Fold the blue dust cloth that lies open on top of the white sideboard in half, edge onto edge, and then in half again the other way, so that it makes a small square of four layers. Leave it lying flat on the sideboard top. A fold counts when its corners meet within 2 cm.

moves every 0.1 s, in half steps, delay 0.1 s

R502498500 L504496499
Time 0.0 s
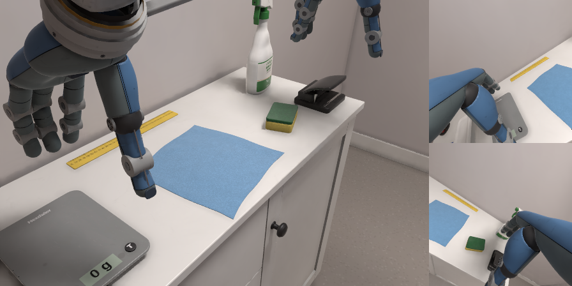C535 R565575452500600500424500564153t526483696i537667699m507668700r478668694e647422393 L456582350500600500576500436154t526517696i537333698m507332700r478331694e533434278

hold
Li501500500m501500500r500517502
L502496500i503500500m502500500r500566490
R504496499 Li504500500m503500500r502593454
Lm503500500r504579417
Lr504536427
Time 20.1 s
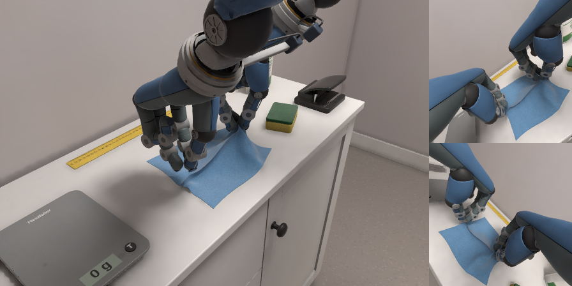C535 R508609422500600500406500533000t527561699i542584700m512583700r481569590e607457393 L483609385500600500570500429000t527436697i543414700m510414700r482433594e543450314

L509524535498500500500r500501508
L506530529i498496499m501497500r500500504
L505534522t500501500r500500502
L504534512500500500500t499499500i499501500
L504534503
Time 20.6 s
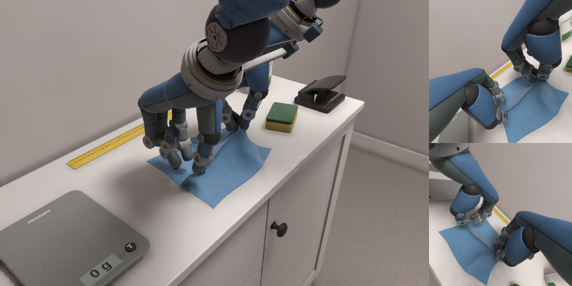C535 R508609422500600500406500533000t527561699i542584700m512583700r481569590e607457393 L484614391501600499570498429024t527450698i542400699m511400700r482436606e545455320

L504532499i500501500
L502524500
L502518500
L502510500
hold
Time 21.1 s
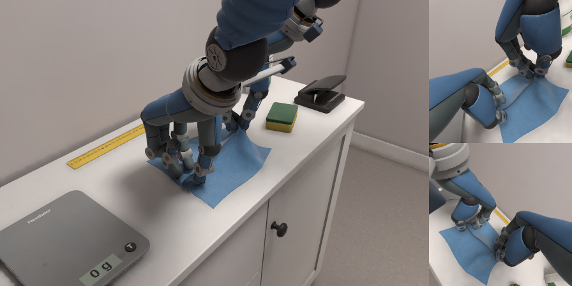C535 R508609422500600500406500533000t527561699i542584700m512583700r481569590e607457393 L484620392501600498570498429023t526449698i542401700m511400700r482436606e543460323

hold
hold
L501504496500500500500t500509500i500489501m500490500
Lt500516500i500478500m500480499
L501502496500500502500t500516500i500476500m500478499
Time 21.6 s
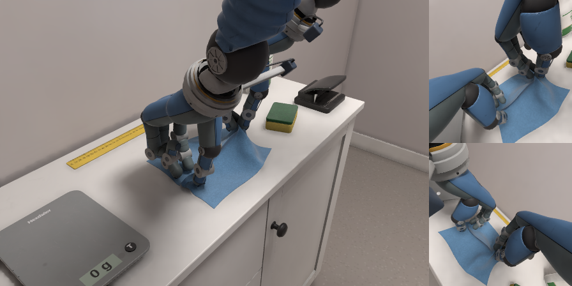C535 R509609422500600500406500533000t527561699i542584700m512583700r481569590e607457393 L484621392501600499570499429030t526453698i541399699m511397699r482436606e542461323

L501502496t500512500i500480500m500483500
L501502496t500507500i500489500m500496500
L501502494t500499501i500492501m500498501
Lt500492500i500502501m500502501r500500498
L501502494t501484498i500508500m500505499r500500495
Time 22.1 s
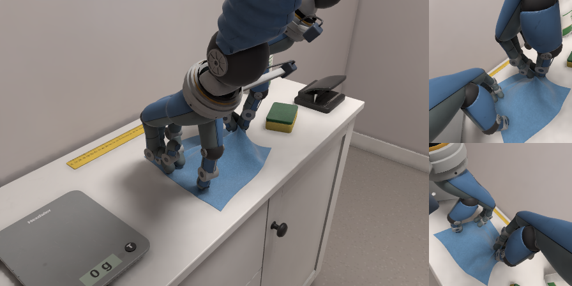C535 R508609422500600500406500533000t527561699i542584700m512583700r481569590e607457393 L483621392500600500570500429061t527464697i541377699m511379699r482436606e542461323

Lt501479496i500512499m500510498
L501502494r500500495
L501502494t500494499m500504500r500500495
Lt500502501
Lt499523504i500497501m500497502r500500507
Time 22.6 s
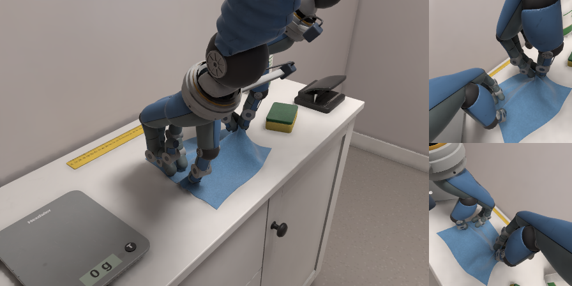C535 R509609422500600500406500533000t527561699i542584700m512583700r481569590e607457393 L483621391500600500570500429029t528443694i541388698m511388698r482435598e542461322

Li501496502
hold
Lt499510501i501497501
Lt499506500
L503504496t500505500
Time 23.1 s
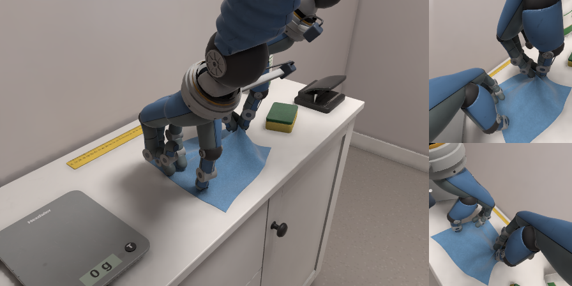C535 R509609422500600500406500533000t527561699i542584700m512583700r481569590e607457393 L483620391500600500570500429054t526465698i542386700m511385699r482435606e542461322

Li500496500
hold
L504502497t500497500i500503500m500504500
L504496497498500498500t500488500i500510500m500510500
L504488497
L502484500t500493499i499503499m500503499r500500499
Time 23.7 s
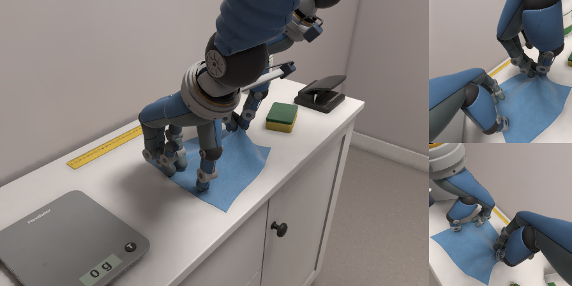C535 R509609422500600500406500533000t527561699i542584700m512583700r481569590e607457393 L483620391500600500570500429050t526464698i542388700m511389699r482435606e542460322

L501482504t501486497i499506499m500506498r500500495
L501484508t502480495i499509498m500510497
L501490510r500500495
L501500508t499508502i501497501m500497502r500500504
L501506504t498515504i501494502
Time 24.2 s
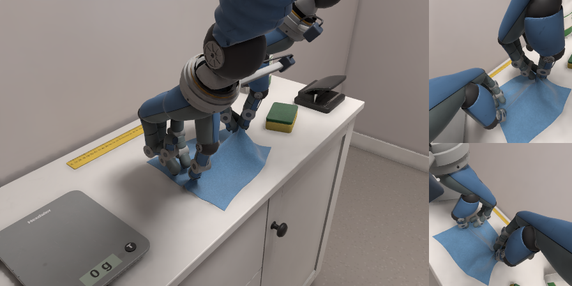C535 R509609422500600500406500533000t527561699i542584700m512583700r481569590e607457393 L483618392501600499570499429012t528440694i541402698m511402697r482435601e543459322

L502508500r500500505
L502504500500500500500
Lt500502501
hold
hold
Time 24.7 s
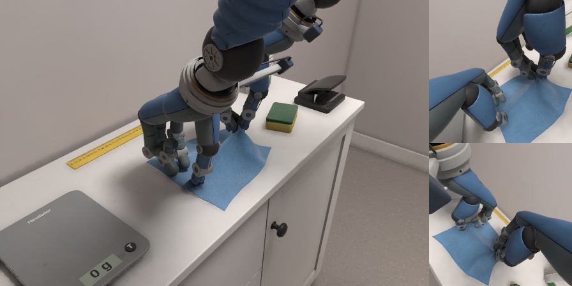C535 R509609422500600500406500533000t527561699i542584700m512583700r481569590e607457393 L483620392501600499570499429034t526455698i542396700m511396699r482436606e542461322

L504502497
L506508497
L505508495
hold
hold
hold
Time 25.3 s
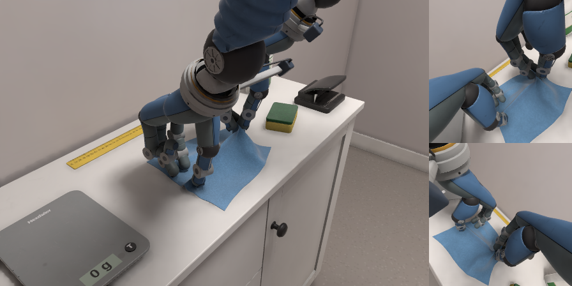C535 R509609422500600500406500533000t527561699i542584700m512583700r481569590e607457393 L483620392500600499570499429034t526455698i542396700m511396699r482436606e542461323

Lt500494500i500504500m500505500
hold
Lt500494500i500505500m500505500
Lt500495500i500504500m500505500
Lt500495500i500504500m500505500
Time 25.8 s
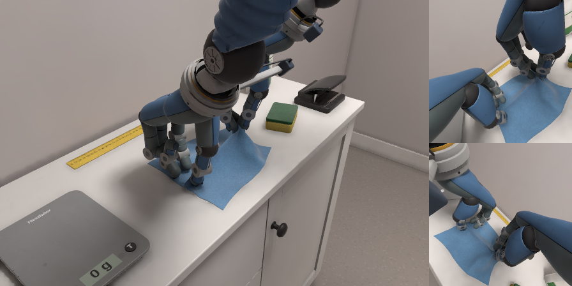C535 R509609422500600500406500533000t527561699i542584700m512583700r481569590e607457393 L483620392501600499570499429023t526450698i542400700m511401699r482436606e542461322

Lt500495500i500504500m500505500
Lt500494500i500504500m500505500
Lt500494499i500504500m500505500
Lt501494499i500504500m500505500
Lt501494500i500504500m500505500
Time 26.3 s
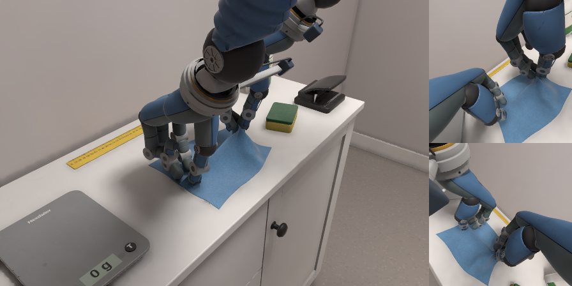C535 R509609422500600500406500533000t527561699i542584700m512583700r481569590e607457393 L483620392501600499570499429009t526443698i542407699m511409700r482436606e542461322

Li500504500m500505500
Lt500496500i500504500m500505500
Lt500494499i500505500m500506499
Lt500494499i500505500m500506499
Li500505500m500505500
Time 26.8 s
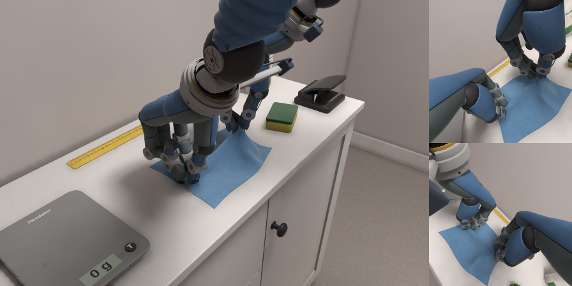C535 R509609422500600500406500533000t527561699i542584700m512583700r481569590e607457393 L483620392501600499570499429000t526438698i542412700m511415700r482436606e542461323

Lt500495500i500505500
Li500505500
Lt500498499i499502499
L504506497t501489497i498506498m499505498r500500498
Lt502481493i497509496m499508495r500500495
